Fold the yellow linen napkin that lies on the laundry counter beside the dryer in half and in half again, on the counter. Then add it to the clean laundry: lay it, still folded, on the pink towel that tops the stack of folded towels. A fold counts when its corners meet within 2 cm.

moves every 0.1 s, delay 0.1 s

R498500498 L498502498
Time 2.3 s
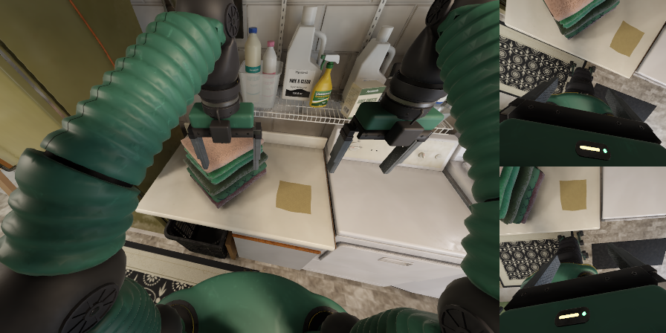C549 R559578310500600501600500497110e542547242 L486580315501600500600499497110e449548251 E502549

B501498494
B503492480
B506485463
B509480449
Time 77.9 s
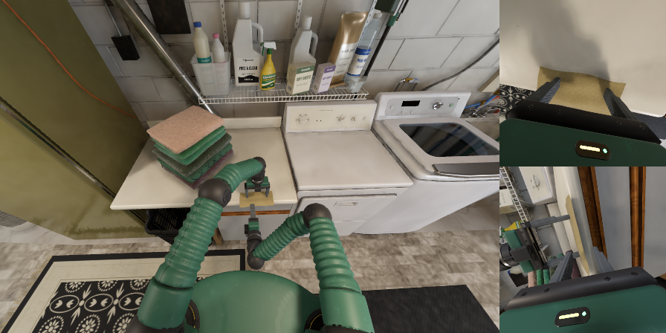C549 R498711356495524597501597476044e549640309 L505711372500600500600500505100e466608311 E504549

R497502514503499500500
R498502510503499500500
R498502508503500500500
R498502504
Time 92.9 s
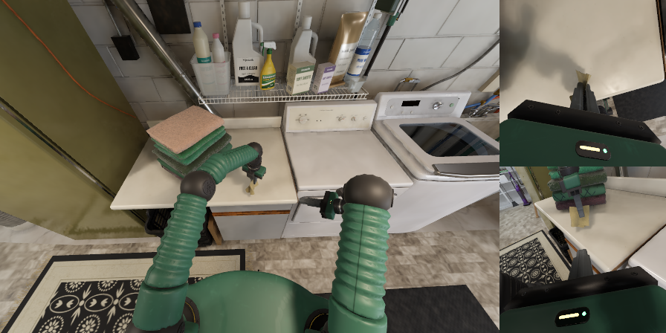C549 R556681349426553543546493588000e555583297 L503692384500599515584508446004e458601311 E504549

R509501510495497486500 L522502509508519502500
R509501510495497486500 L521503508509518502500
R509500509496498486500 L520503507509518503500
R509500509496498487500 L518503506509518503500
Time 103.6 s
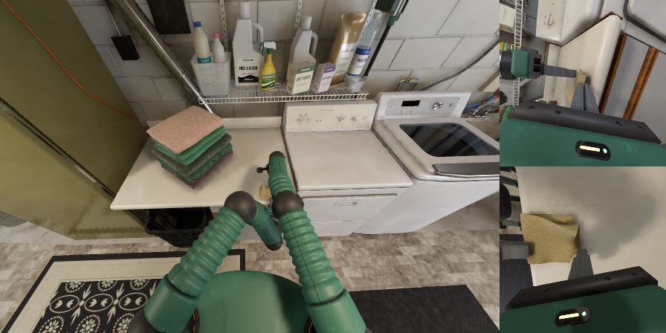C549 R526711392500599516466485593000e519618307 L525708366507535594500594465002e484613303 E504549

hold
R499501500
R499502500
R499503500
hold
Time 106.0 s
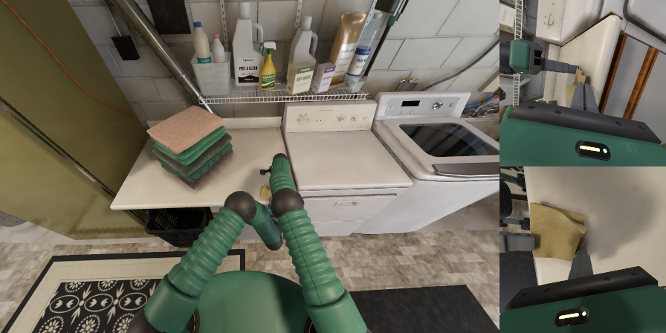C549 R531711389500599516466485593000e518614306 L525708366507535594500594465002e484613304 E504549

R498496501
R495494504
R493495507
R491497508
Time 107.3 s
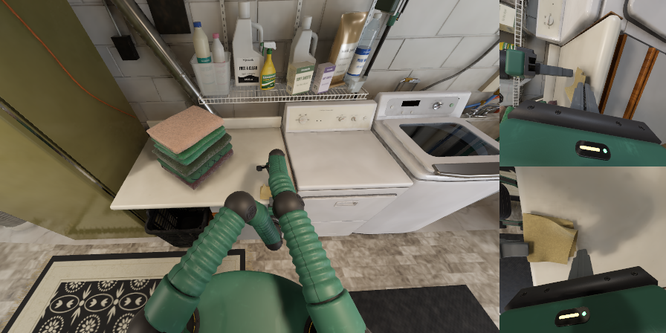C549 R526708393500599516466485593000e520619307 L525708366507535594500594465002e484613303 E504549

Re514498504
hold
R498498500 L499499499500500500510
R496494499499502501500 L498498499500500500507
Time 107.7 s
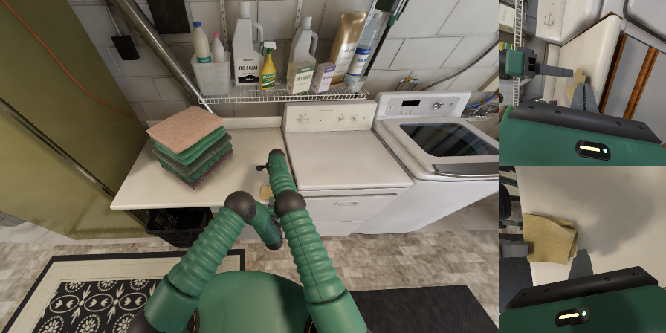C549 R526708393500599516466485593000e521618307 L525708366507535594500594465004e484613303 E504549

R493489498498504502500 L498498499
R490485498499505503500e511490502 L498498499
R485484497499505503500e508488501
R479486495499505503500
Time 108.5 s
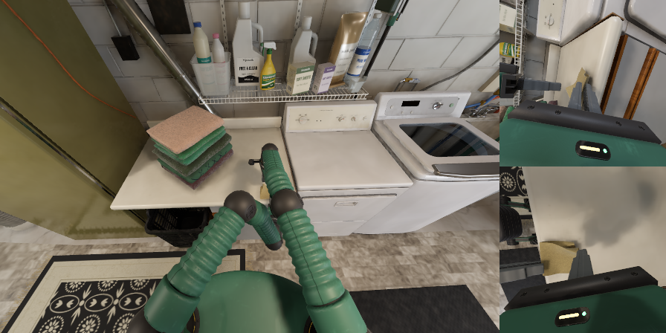C549 R512699390495599512480487597000e517614305 L525707366507535593500594465008e484612303 E504549

R480505496499505503500e508500504
R485507498499505503500
R490509499498505503500
R493510500498505503500
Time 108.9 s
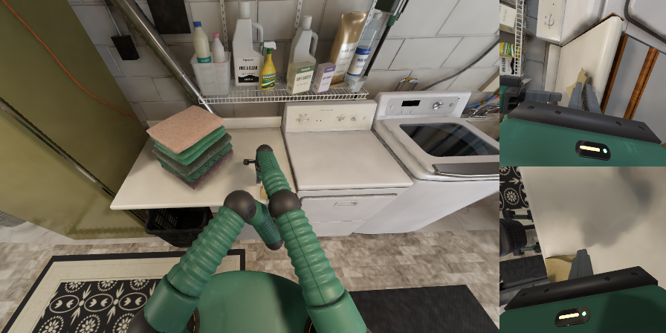C549 R506702389491599511488488599000e517616306 L525707366507535593500594465008e484612304 E504549

R497507500499504502500
hold
hold
R498500500
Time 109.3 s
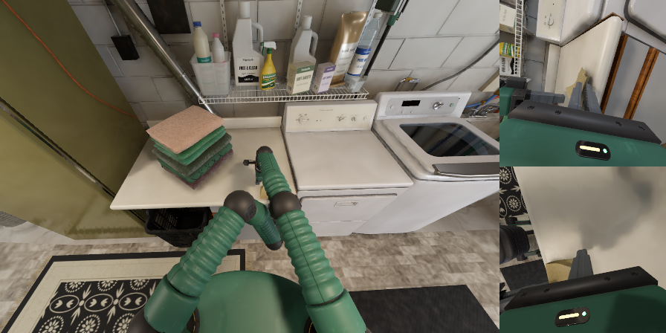C549 R505703388490599510492489599000e518617306 L525707366507535593500594465008e484612303 E504549

hold
R500502500500501500500
R504504498
R505505497
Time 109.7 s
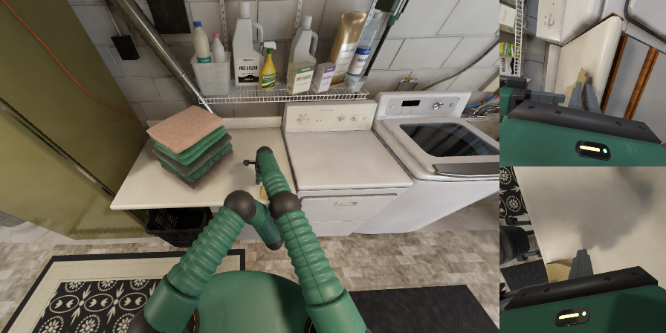C549 R506704388490599510493489599000e517616306 L525707366507535593500594465008e484612303 E504549

R504505496
R503505497500500500500
R503504499
R504504499
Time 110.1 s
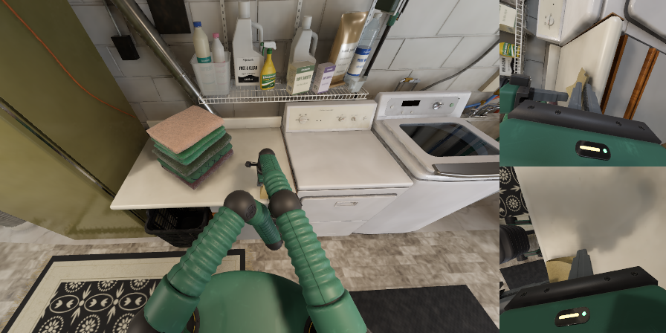C549 R508706387490599510493489599000e517615306 L525707366507535593500594465008e484612303 E504549

R504504500
R504505500e509501503
R504506500e509502503
R502507500e508503503
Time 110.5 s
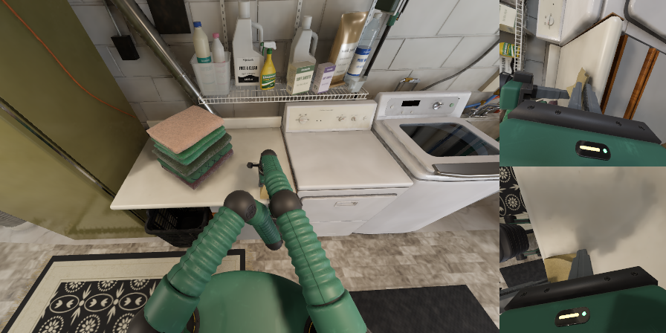C549 R510708387490599510493489599000e517615306 L525707366507535593500594465008e484612303 E504549

R501507500
R499507500
R499506500
R499504500
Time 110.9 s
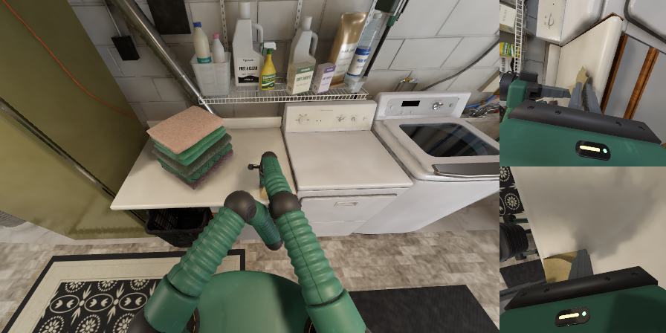C549 R511711387490599510493489599000e517618306 L525708366507535593500594465008e484613303 E504549

R499503500
hold
hold
hold
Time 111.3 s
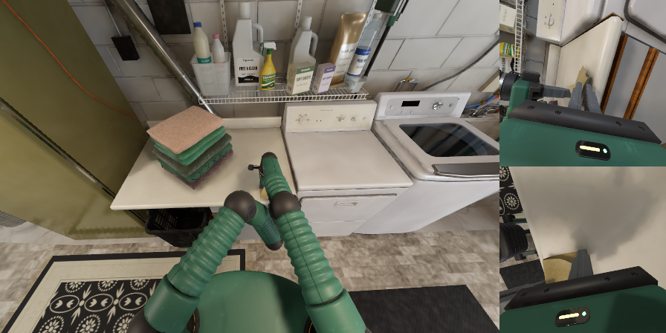C549 R511711387490599510493489599000e518618306 L525707366507535593500594465008e484613303 E504549

hold
hold
R499502501
hold
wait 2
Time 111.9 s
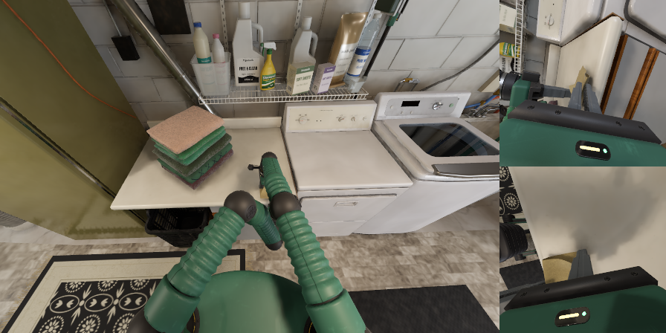C549 R511711387490599510493489599000e518619306 L525707366507535593500594465008e484613304 E504549

Le502508500
Le495512505
Le493512506
L498500499501500500500
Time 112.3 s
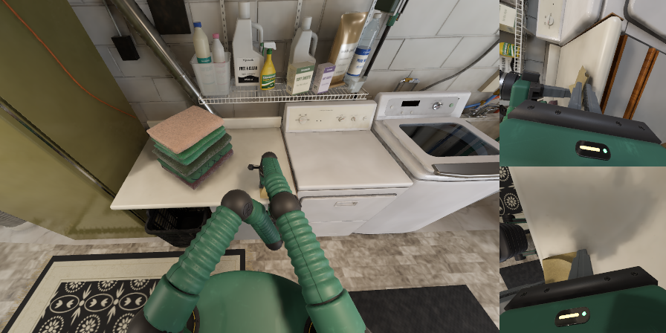C549 R511711387490599510493489599000e518618306 L525707366507535593500594465008e480614306 E504549

R499502500 L499501496
L499500493502500500500
L498500490503499500500e511511495
L497501490504497501500
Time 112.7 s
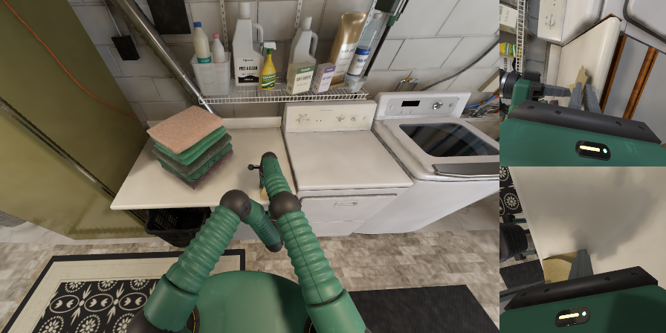C549 R511711387490599510493489599000e518618306 L525707364506533594500594467008e481616306 E504549

L497501490504496501500
R499501500 L498501491504496501500
R499500500 L497500493503497501500
R499498500
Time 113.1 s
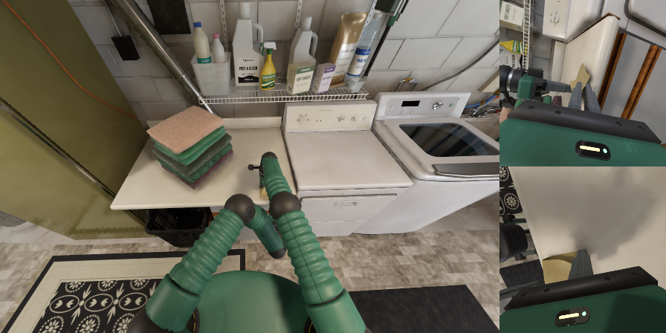C549 R511711387490599510493489599000e518618306 L524707360501528596500596472008e484620305 E504549

R499496500
R498494500 L498500499501500500500
R497492500
R495491500
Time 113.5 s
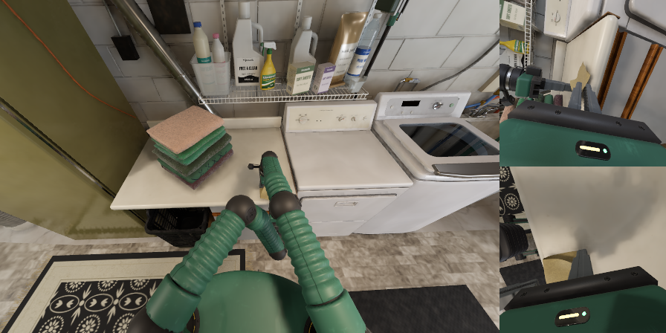C549 R511709387490599510493489599000e517616306 L524707360500527596499596473008e484620304 E504549

R493490501
R490490501
R489491502
R492495502
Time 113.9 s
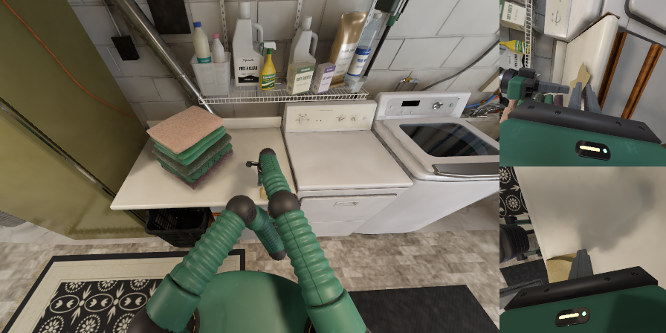C549 R507704388490599510493489599000e516616305 L524707360500527596499596473008e484620304 E504549

hold
hold
hold
hold
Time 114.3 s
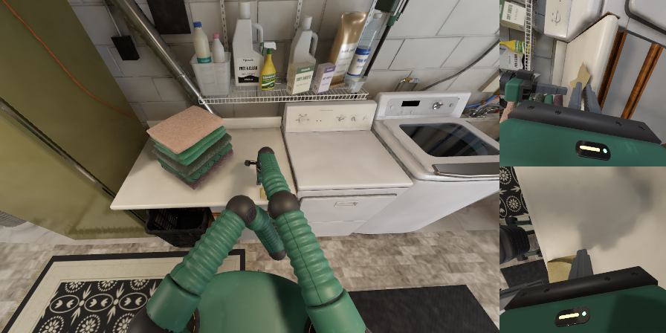C549 R507704388490599510493489599000e516616305 L524707360500527596499596473008e484620304 E504549

R505498500500501499500
R512495499500502498500
R519494499500502497500
R523496499500502497500
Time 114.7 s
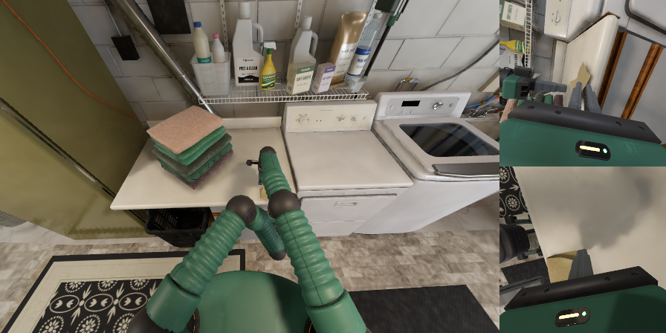C549 R512702388492599511495489599000e517613305 L524707360500527596499596473008e485620304 E504549

R525501498500503497500
R523506498500503497500
R518509498500502497500
R512512498500502497500
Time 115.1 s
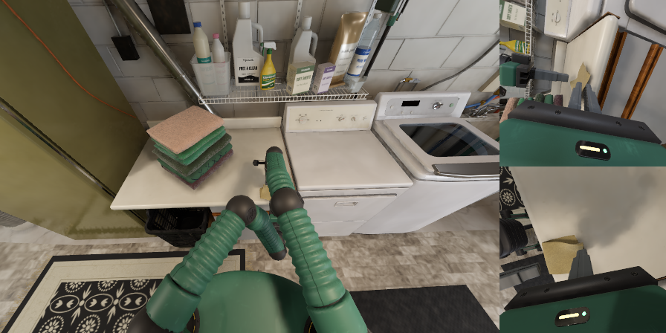C549 R521704387496599511498489599000e518612305 L524707360500527596499596473008e484620304 E504549

R506511498500502497500
R503509499500502497500
R501505499
hold
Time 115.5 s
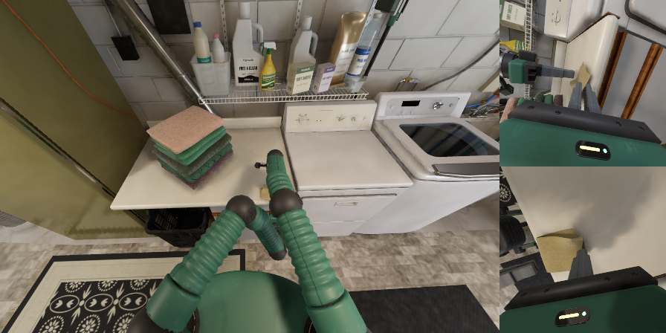C549 R524707387500599511500489599000e517614306 L524707360500527596499596473008e484620304 E504549

hold
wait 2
R498499500500493499540
R498498500500485499540
R497496500500482498540
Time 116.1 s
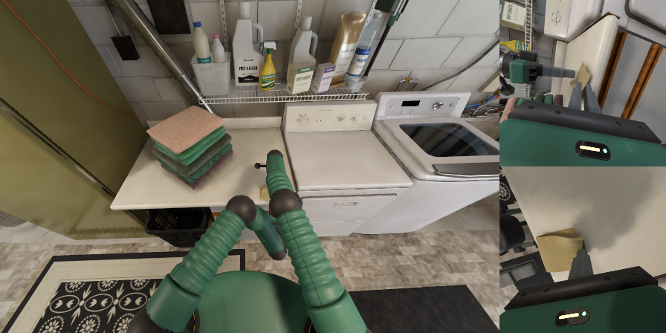C549 R524707387500599511493489599009e517613306 L524707360500527596499596473008e484620304 E504549

R497496500500482498540e507499502
R496495500500481498500
R497495500500481498500
R497495500500482498500
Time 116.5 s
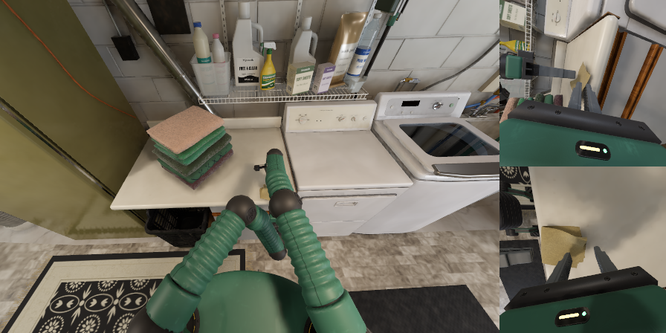C549 R523705387499599511466490594056e517613305 L524708360500527596499596473008e484620304 E504549

R497496500500482498500
R497496500500481498500
R496495500500481498500
R495496501501482498500e506498502
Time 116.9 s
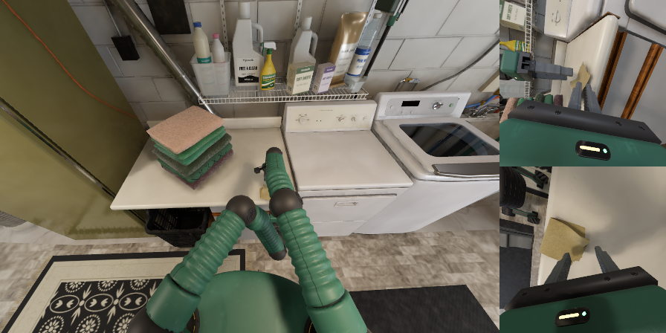C549 R522703387499599511442491581056e517612305 L524708360500527596499596473008e484620304 E504549

R495497501501482498500e506499502
R495498501500482498500e509501503
R494498501500482499500
R494500501500482499500
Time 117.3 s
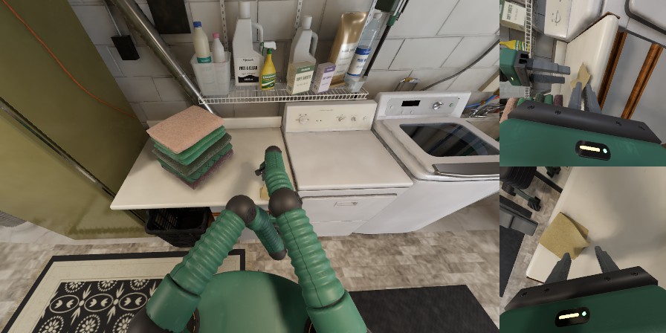C549 R521701388499599511423492563056e517612305 L524707360500527596499596473008e484620304 E504549

R494500501500481498500
R494501501500481498500
R494503501500482498500e508505503
R495504501500482498500e507505502
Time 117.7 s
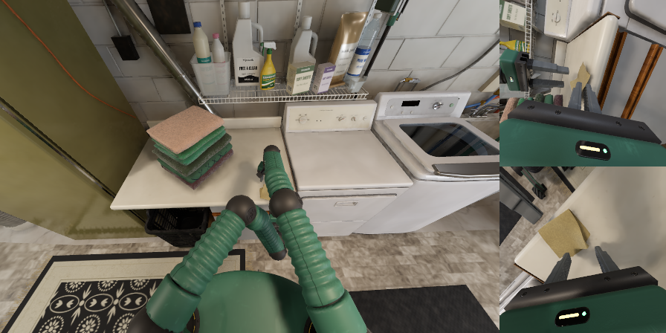C549 R519702388498599511408494540056e517613305 L524707360500527596499596473008e484620304 E504549

R496505501500482498500
R497505501501481498500
R498506500501481498500
R498506500500482498500
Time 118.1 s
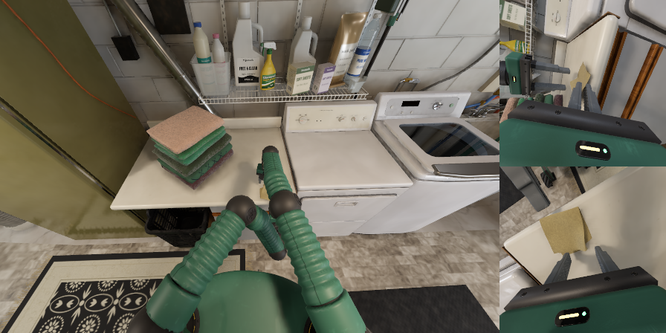C549 R517704388498599511401497514056e517615306 L524708360500527596499596473008e484620304 E504549

R499506500500482499500
R499506500500482499500
R498505500500483498500e506504501
R498506500500488498500e507506502
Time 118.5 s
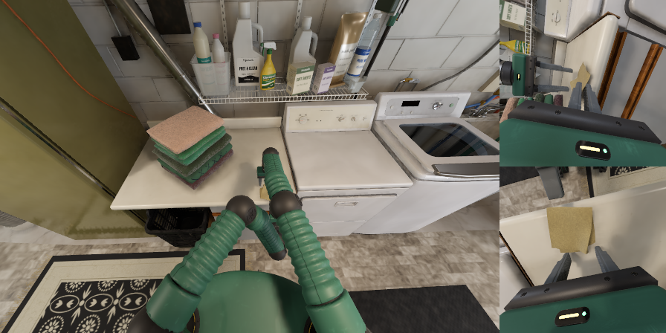C549 R517706388498599510401499488056e517617306 L524708360500527596499596473008e484620304 E504549

R498506500500493499500
R499505500500497500500
R499504500
hold
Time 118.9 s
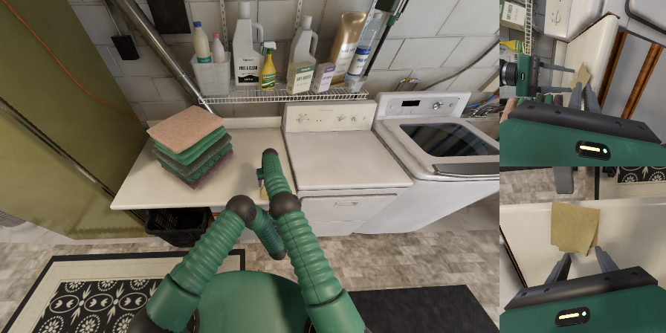C549 R517707389498599510402500478056e518619306 L524707360500527596499596473008e484620304 E504549

hold
hold
hold
R499503500
R499507501
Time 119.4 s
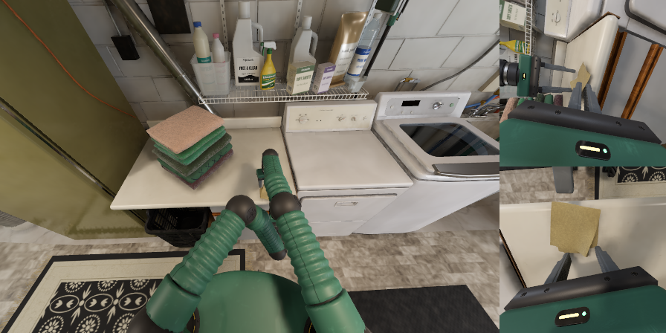C549 R517708389498599510402500478056e518619306 L524707360500527596499596473008e484620304 E504549

R499507501
R499505500
R499504500
R498504500
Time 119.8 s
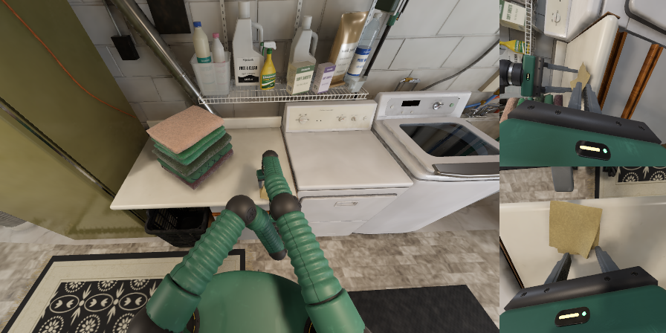C549 R517710389498599510402500478056e518621306 L524707360500527596499596473008e484620304 E504549

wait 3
R499502500
hold
R499503500500500499500
R499504500500500498500
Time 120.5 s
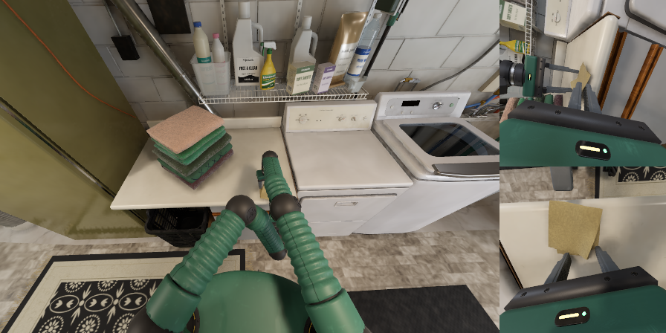C549 R517711389498599510402501478056e518622307 L524707360500527596499596473008e484620304 E504549

hold
hold
R499505500500500500500
hold
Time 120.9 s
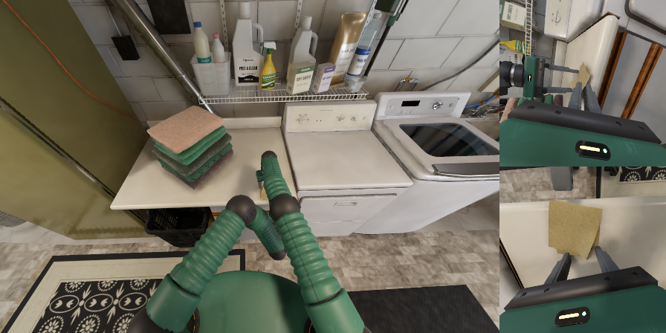C549 R517711389499599510402501478056e518622307 L524707360500527596499596473008e484620305 E504549

hold
hold
R499505500500500500500
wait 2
R499501501
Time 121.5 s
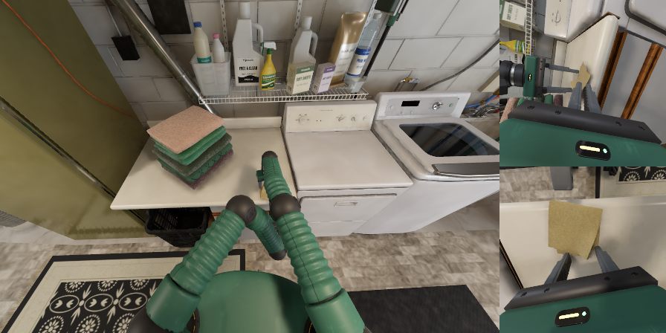C549 R517711389498599511402501478056e518622307 L524707360500527596499596473008e484620305 E504549

hold
hold
hold
R499500500
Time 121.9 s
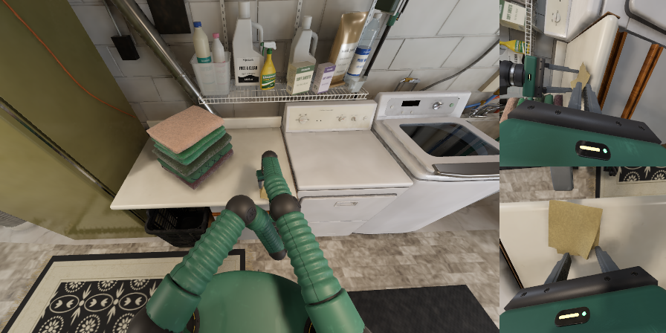C549 R517711389499599510402501478056e518622307 L524707360500527596499596473008e484620304 E504549

hold
hold
hold
R498500500500500500514
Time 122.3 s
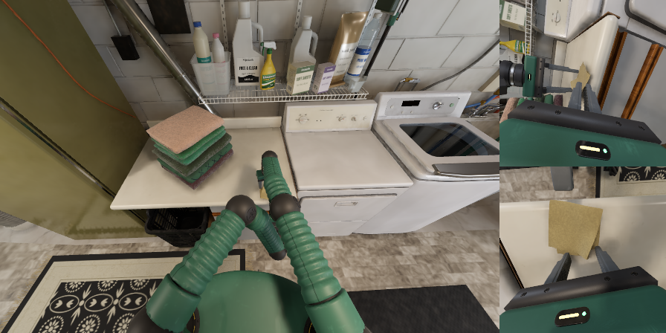C549 R517711389499599511402501478056e518621306 L524707360500527596499596473008e484620304 E504549

R498502500
R498504500
R498504500
hold
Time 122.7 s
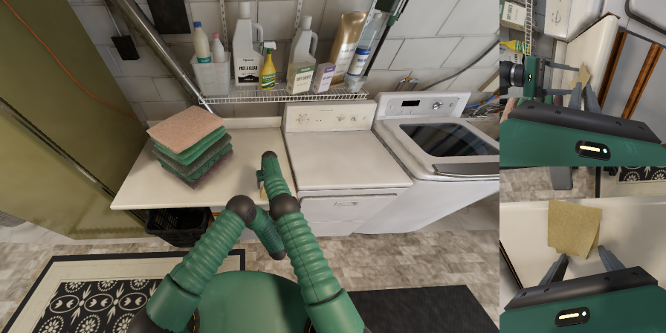C549 R517711389499599511402501478070e518622307 L524707360500527596499596473008e484620305 E504549

R499504500
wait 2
R499503500
R499500500
R499496501501500501500
R499491502502500501500
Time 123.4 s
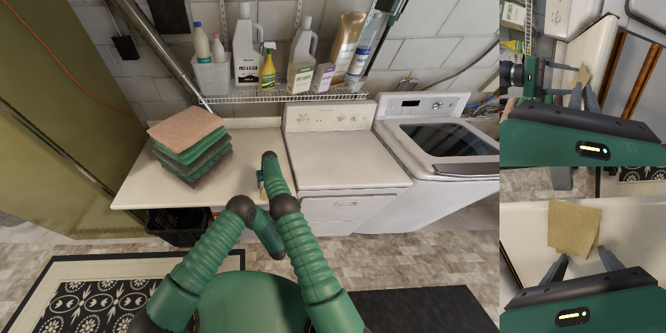C549 R517711389498599511402501478070e518620306 L524707360500527596499596473008e484620304 E504549

R500486504503500501500
R502484508503500500500
R507488510503500500500
R512493511503500500500
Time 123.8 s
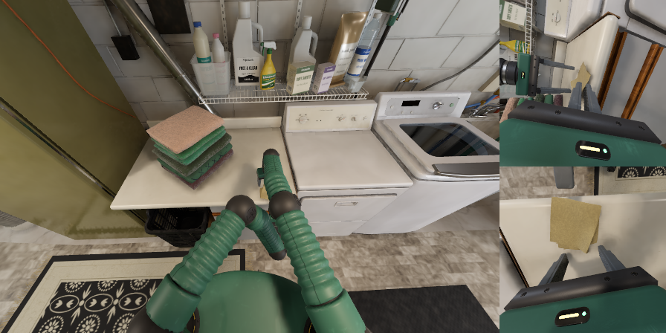C549 R518705392497599515402500478070e518616306 L524707360500527596499596473008e485620304 E504549

R516499509
R517502507
R513504504
R508504502
